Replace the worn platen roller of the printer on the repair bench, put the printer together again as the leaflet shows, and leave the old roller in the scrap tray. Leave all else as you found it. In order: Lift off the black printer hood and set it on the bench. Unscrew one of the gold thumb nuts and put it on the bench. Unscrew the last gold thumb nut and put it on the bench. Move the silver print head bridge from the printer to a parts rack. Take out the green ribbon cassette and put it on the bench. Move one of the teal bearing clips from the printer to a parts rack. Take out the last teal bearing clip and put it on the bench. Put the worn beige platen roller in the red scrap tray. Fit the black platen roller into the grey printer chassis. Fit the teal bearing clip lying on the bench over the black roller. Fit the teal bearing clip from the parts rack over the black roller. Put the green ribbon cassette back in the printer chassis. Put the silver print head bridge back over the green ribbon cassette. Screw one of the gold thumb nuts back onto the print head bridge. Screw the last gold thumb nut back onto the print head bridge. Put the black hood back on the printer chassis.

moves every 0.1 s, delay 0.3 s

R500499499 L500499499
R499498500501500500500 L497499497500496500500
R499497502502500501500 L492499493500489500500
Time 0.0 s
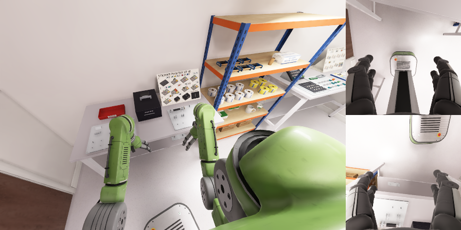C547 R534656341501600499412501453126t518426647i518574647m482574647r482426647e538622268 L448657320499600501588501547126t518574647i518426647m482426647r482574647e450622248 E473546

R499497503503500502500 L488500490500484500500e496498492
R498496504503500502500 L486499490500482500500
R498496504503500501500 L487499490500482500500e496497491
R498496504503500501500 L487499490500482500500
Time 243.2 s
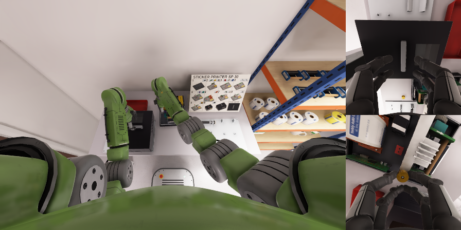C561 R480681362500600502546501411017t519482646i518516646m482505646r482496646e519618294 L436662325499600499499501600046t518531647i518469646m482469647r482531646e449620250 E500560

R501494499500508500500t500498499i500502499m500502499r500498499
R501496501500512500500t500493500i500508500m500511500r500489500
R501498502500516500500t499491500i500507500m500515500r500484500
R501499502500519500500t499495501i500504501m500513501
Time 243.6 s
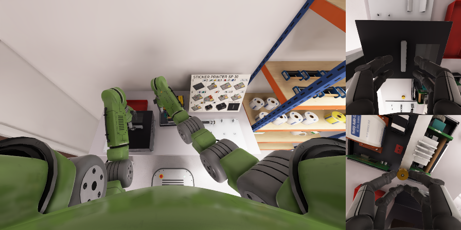C561 R480679362500600502543501410023t519479646i518518646m482508646r482493647e519617294 L436662325499600499499501600046t518531647i518469646m482469647r482531646e449620251 E500560

R501499502500520500500t499500500i500500501
R501499502500520500500t500504500
R501500502500520501500t500505500i500499500
R500499502500520501500
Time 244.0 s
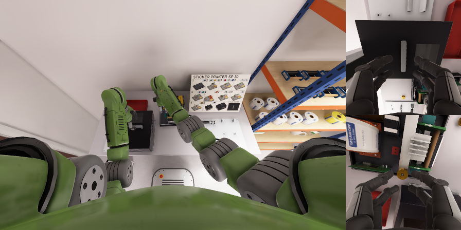C561 R480678363501600501523501403038t519471646i518525646m482520646r482480646e519617295 L436662325499600499499501600046t518531647i518469646m482469647r482531646e449620251 E500560

R501499502500520500500r500499500
R501499502500520500500
R502500501500520500500
R502499501500520500500
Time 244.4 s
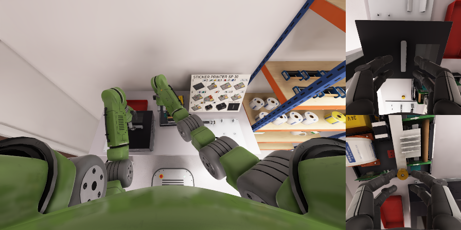C561 R479679364501600501494501400032t518476646i518524647m482523647r482477646e519616297 L436662325499600499499501600046t518531647i518469646m482469647r482531646e449620251 E500560

R502498502501520500500
R502498502501520500500
R503499501500520500500
R503499501500520501500
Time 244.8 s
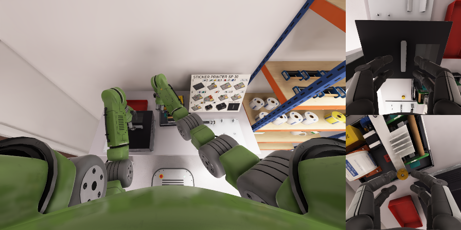C561 R480679365501600501466501406031t518477646i518524647m482523647r482476646e518615298 L436662325499600499499501600046t518531647i518469646m482469647r482531646e449620251 E500560

R503499501500519501500
R503499501500519500500
R503499501500520500500
R503499501500520500500
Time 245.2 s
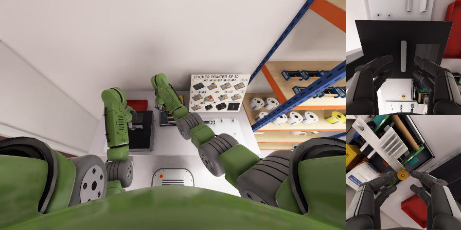C561 R480678366501600501440501420031t518477646i518524647m482523647r482476646e518615298 L436662325499600499499501600046t518531647i518469646m482469647r482531646e449620251 E500560

R503499501500520500500
R504498501500520500500
R504499500500520500500
R504499500500520500500
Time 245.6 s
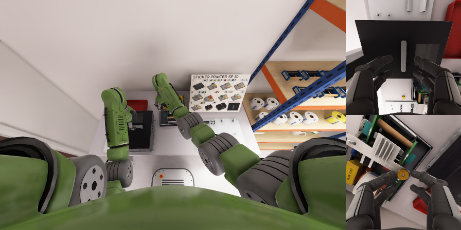C561 R481678367501600500420501440031t518477646i518524647m482523647r482476646e519615299 L436662325499600499499501600046t518531647i518469646m482469647r482531646e449620251 E500560

R504499500500520501500
R505498500500520501500
R505499499500520500500
R504499499500520500500
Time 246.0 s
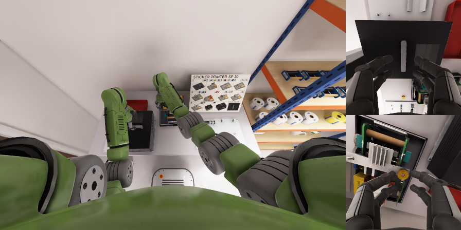C561 R482678368501600500406501465031t518477646i518524647m482523647r482476646e519615299 L436662325499600499499501600046t518531647i518469646m482469647r482531646e449620251 E500560

R504499499500520500500
R504498499500520500500
R504499498500520500500
R504499498500520500500
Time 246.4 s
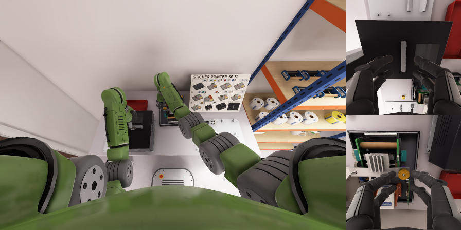C561 R484678368501600499400501493031t518477646i518524647m482523647r482476646e520616299 L436662325499600499499501600046t518531647i518469646m482469647r482531646e449620251 E500560

R505500497500520500500
R504499497500520500500
R504499497500519500500
R503499498500519500500
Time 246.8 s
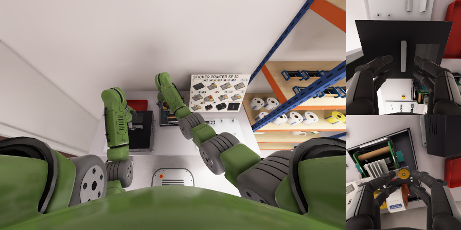C561 R485678368500600499402501522031t518477646i518524647m482523647r482476646e521617299 L436662325499600499499501600046t518531647i518469646m482469647r482531646e449620251 E500560

R504499498500520500500
R503499498501516500500
R502499498501508500500
R501499499500502500500
